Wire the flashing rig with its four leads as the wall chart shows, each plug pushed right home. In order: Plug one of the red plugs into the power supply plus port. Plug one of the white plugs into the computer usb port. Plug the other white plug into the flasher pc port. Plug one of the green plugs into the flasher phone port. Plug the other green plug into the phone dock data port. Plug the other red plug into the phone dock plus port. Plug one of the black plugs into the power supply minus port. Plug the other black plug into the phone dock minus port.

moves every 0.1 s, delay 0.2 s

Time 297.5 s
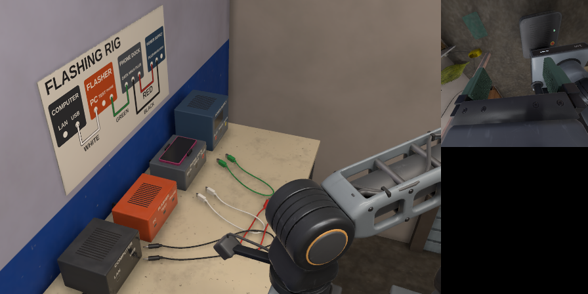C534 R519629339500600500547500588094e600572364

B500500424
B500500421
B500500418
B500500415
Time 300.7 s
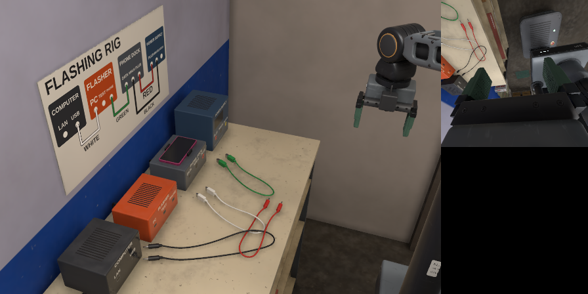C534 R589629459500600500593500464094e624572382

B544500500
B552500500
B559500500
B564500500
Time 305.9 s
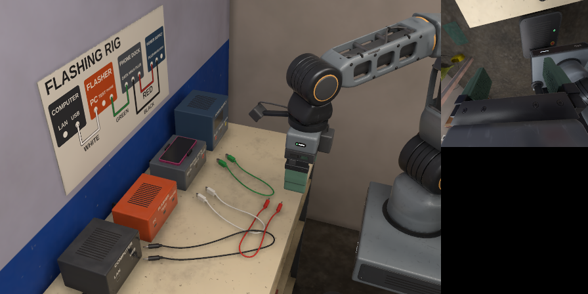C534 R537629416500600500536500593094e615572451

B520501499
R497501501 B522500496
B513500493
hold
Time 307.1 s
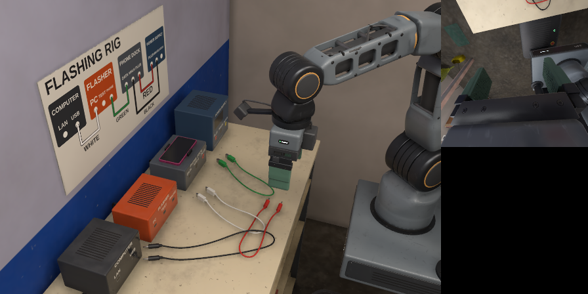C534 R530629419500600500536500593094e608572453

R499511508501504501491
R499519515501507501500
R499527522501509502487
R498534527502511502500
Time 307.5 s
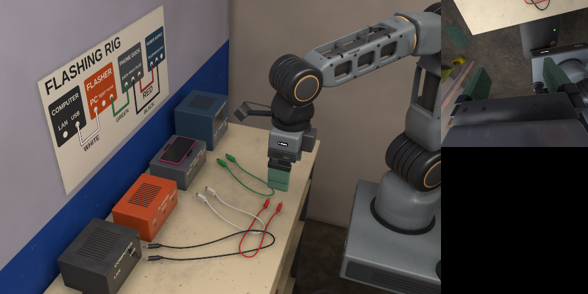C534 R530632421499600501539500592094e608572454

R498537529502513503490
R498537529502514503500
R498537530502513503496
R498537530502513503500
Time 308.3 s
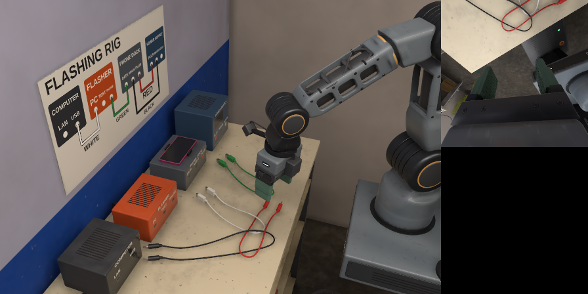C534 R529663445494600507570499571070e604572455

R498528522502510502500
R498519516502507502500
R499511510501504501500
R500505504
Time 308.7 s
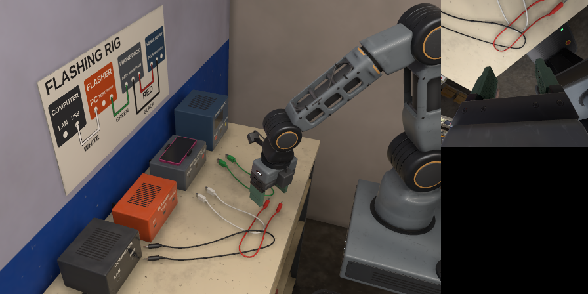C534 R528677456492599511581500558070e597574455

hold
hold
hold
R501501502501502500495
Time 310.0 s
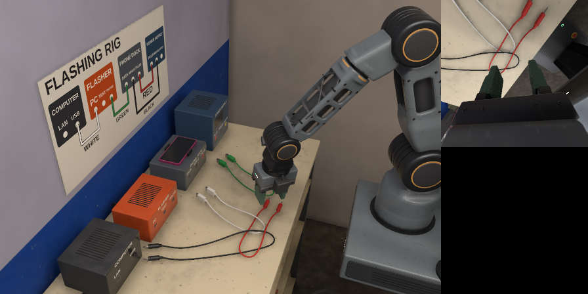C534 R532687467496598520596498529044e590576457

R507515517504516501500
R507515517504516500495
R507516516504516500500
R507516516504516501500
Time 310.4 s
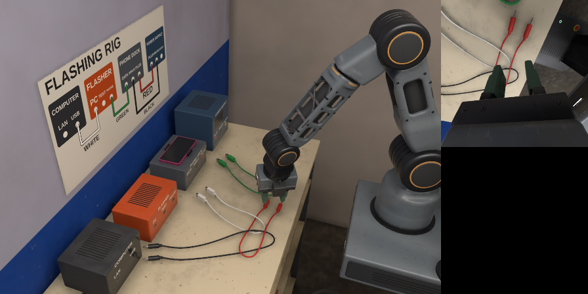C534 R535695475502596526600497502032e584578459

R508515517504516501500
R508515517504515501500
R507514515503514500500
R505511512503512500500
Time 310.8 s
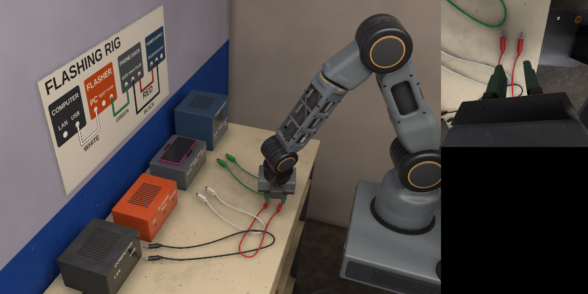C534 R538701481507595530598499481032e578581461

R504507509502508500500
R503505505501505500500
hold
hold
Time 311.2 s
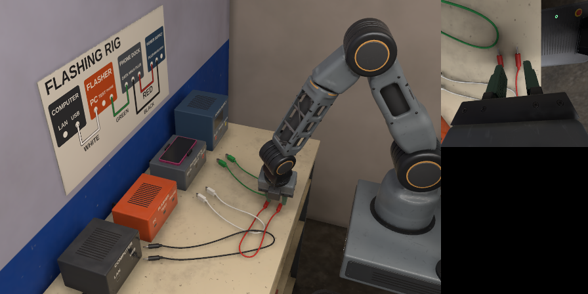C534 R540705486512594532594500467032e574584464

hold
R500502500501500500503
R501506500501501500496
R502511500502501500500
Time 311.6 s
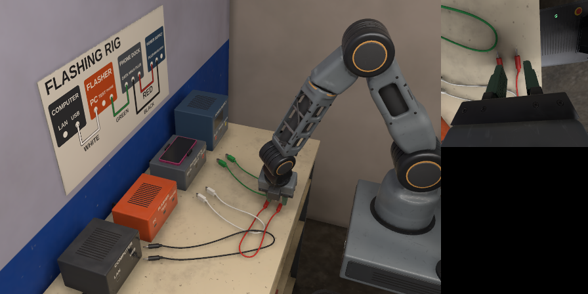C534 R541706486512594532594500465032e574584464

R502514500502502499494
R502515499502502499500
R502514499502502500500
R502510499502501500500
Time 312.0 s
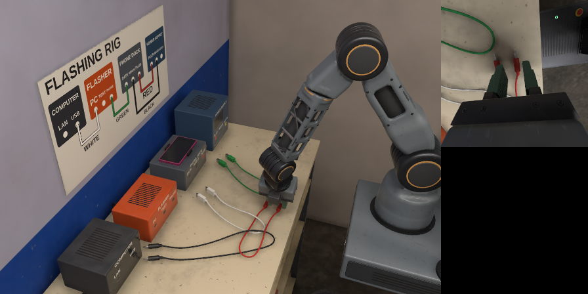C534 R541710486514593534593500463026e569587464

R501506499
R500503500
hold
hold
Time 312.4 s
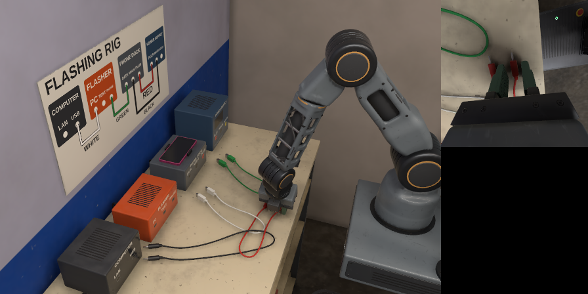C534 R542714486514592536592500462026e566590463

R501500500500500500474
hold
hold
hold
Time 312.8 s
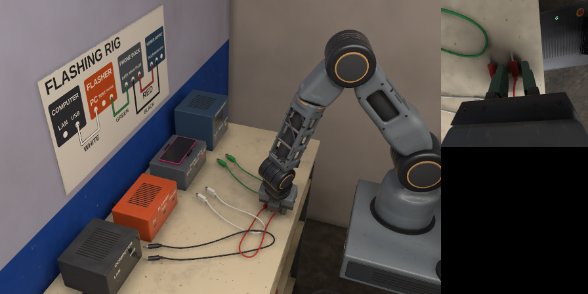C534 R542714486514592536592501462026e566590463

hold
hold
hold
hold
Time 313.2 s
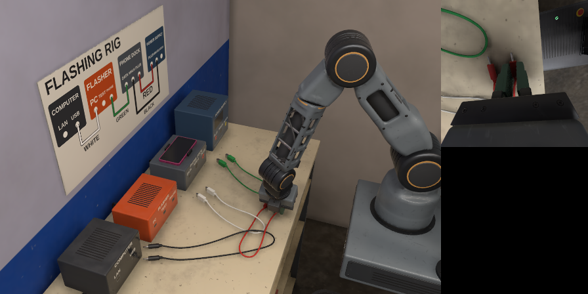C534 R542714486514592536592500462010e566590463

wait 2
R499495499
R499489499
R498480498500499500500
R496474496500498499500
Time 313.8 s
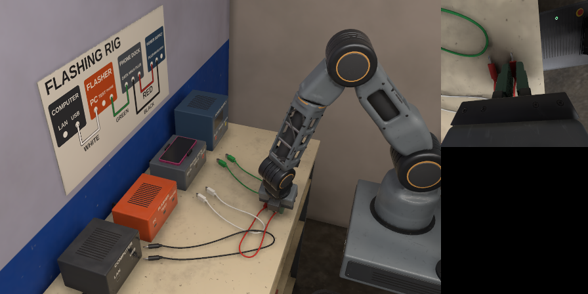C534 R542712486514592536592501462010e568588463

R494468495500497499500
R493466494500496500500
R493464493500495500500
R493465492500494500500
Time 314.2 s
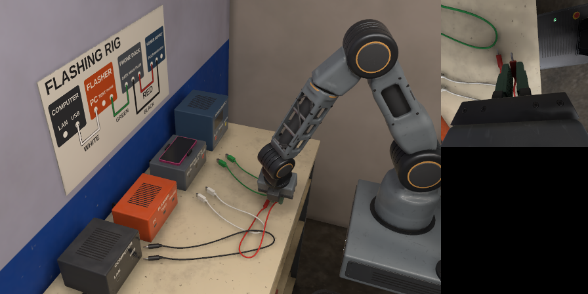C534 R539697483513592537594500467010e578581461

R491465492500494500500
R490465492500493499500
R489465491500493499500
R489466491500492500500
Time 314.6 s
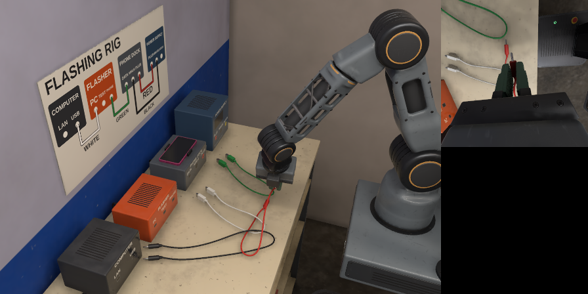C534 R536684480510592538597500475010e589576458

R488467491500491500500
R487467491500491500500
R486467490500490500500
R486467489500490500500
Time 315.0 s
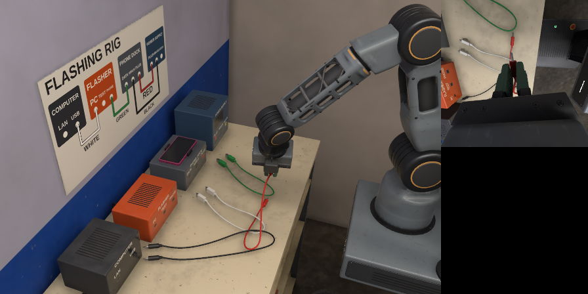C534 R531670476505592539599500487010e597574457

R485468488500489500500
R483468488500488500500
R482468488500488500500
R482469487500488500500
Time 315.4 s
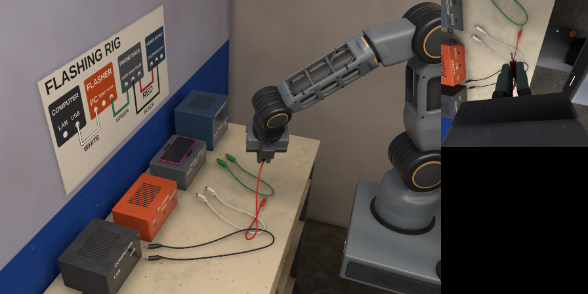C534 R523654470498592539600500506010e601573456

R483472488500488500500
R485477489500489500500
R489484493500492500500
R493491495500495500500
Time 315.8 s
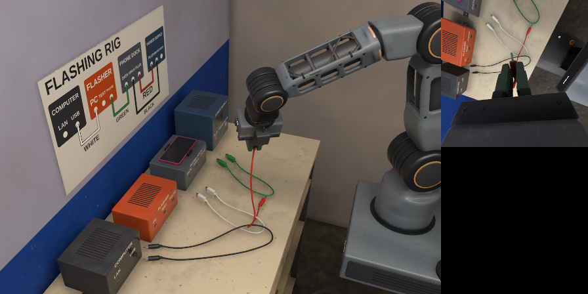C534 R516643466491592538597500523010e602573455

R497496498
hold
hold
R500500500
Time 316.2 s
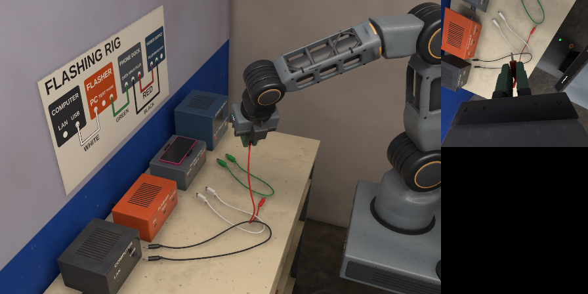C534 R515641465490592538597500525010e601573455

hold
R499499499
R498496496500499500500
R495493492500498500500
R493489489500496500500
R491485486500495500500
R490482485500494500500
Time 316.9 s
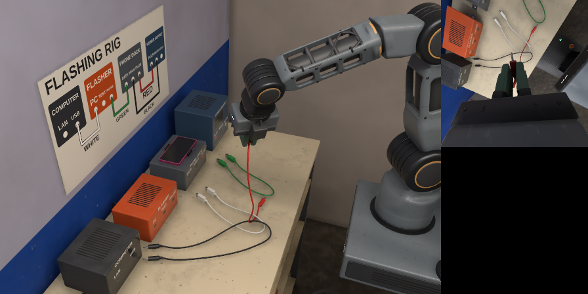C534 R513639462489592537596500528010e601573455

R489481485500494500500
R489480487500493500500
R491479489500493500500
R492479491500493500500
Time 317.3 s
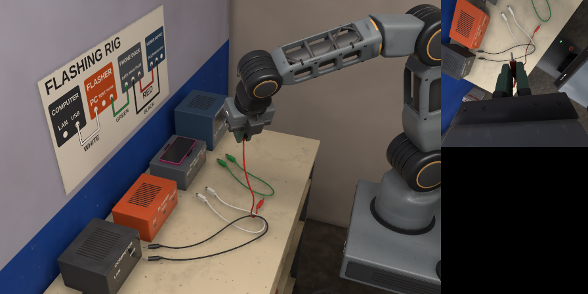C534 R509630456486592536593500537010e599573453

R492479492500493500500
R493479495500492500500
R494479498500492500500
R495477500500492500500
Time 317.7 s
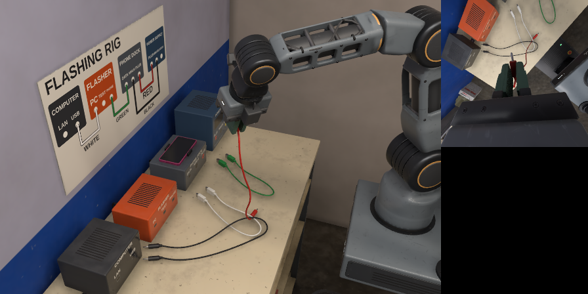C534 R506622452482592535588500547010e597574453

R494477501500492500500
R494476502500492501500
R495476503500491501500
R497475504500491500500
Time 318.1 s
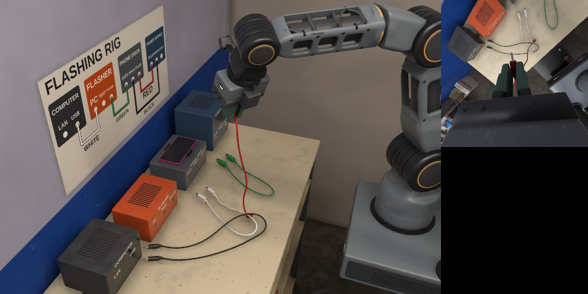C534 R504613453479592533583500556010e597574453

R497477505500491500500
R497479505500492500500
R499483505500494500500
R499489504500496500500
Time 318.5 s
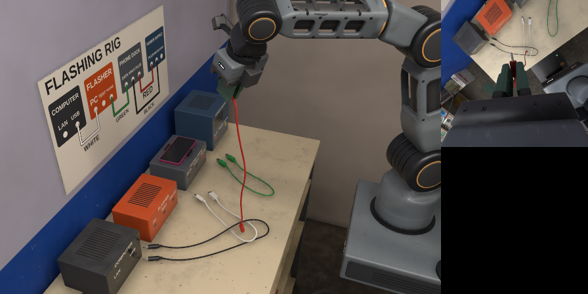C534 R502603454474592529575500567010e597574454

R500494503500498500500
hold
hold
hold
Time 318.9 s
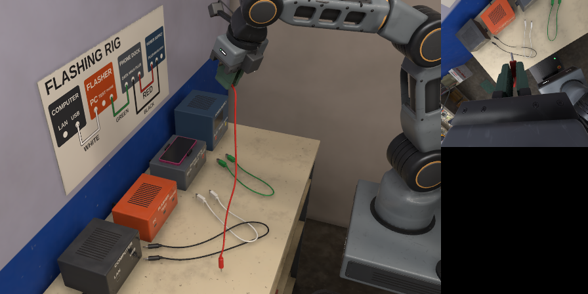C534 R502599456472592528571500570010e597574454

hold
hold
hold
hold
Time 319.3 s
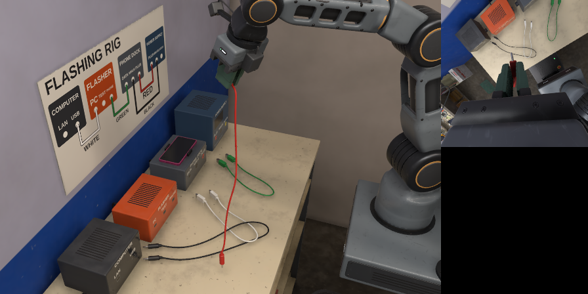C534 R502599456473592528571500570010e597574454

hold
hold
hold
hold
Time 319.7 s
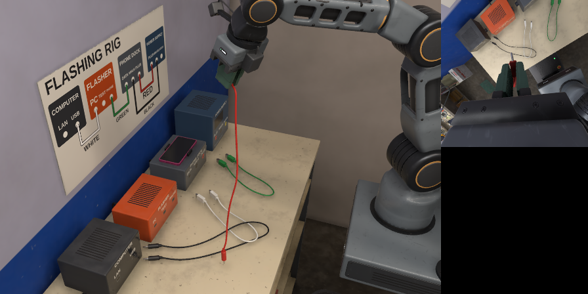C534 R502599456473592528571500570010e597574454

hold
hold
hold
hold
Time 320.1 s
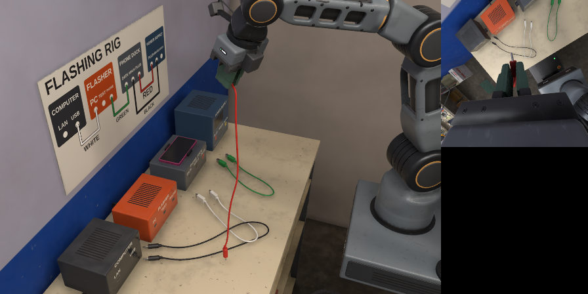C534 R502599456473592528571500570010e597574454

hold
hold
hold
hold
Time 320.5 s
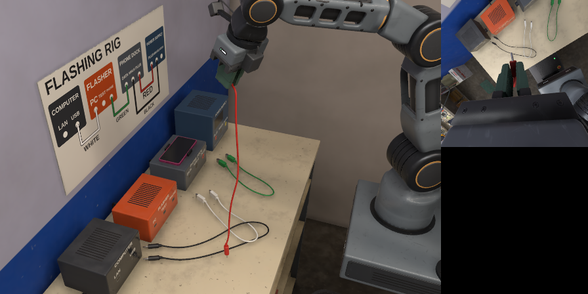C534 R502599456473592528571500570010e597574454

hold
hold
hold
hold
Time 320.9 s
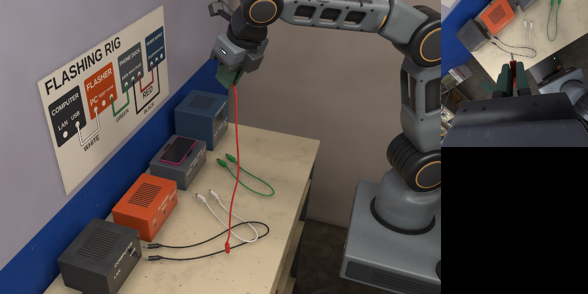C534 R502599456473592528571500570010e597574454

hold
hold
hold
hold
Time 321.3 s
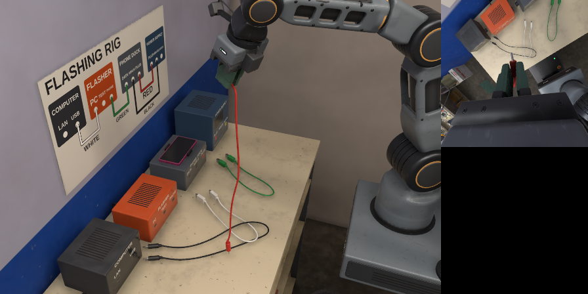C534 R502599456473592528571500570010e597574454

hold
hold
hold
hold
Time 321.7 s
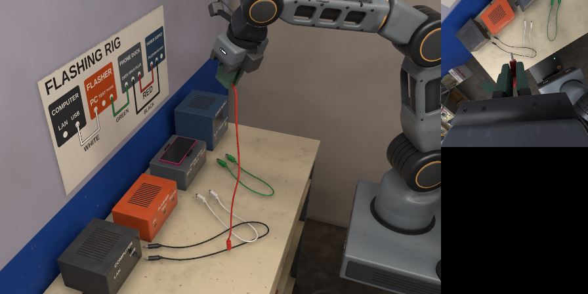C534 R502599456473592528571500570010e597574454

hold
hold
hold
hold
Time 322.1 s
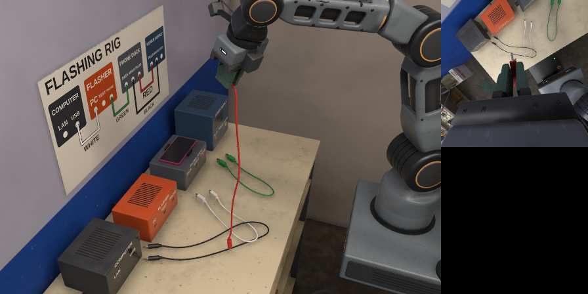C534 R502599456473592528571500570010e597574454

hold
hold
hold
hold
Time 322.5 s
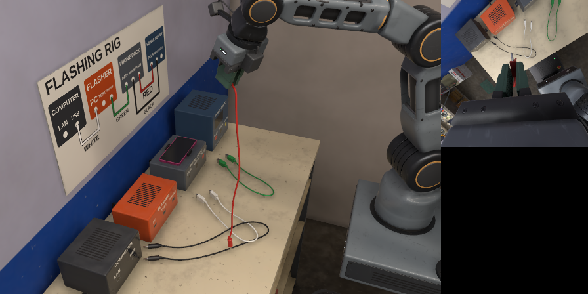C534 R502599456473592528571500570010e597574454

hold
hold
hold
hold
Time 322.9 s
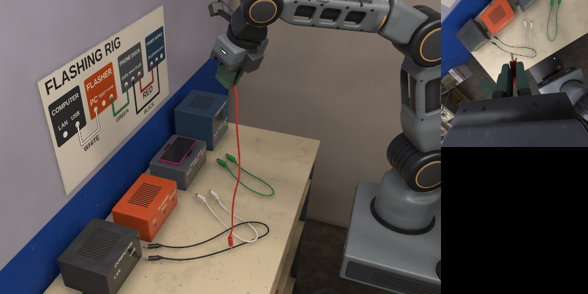C534 R502599456473592528571500570010e597574454

hold
hold
hold
hold
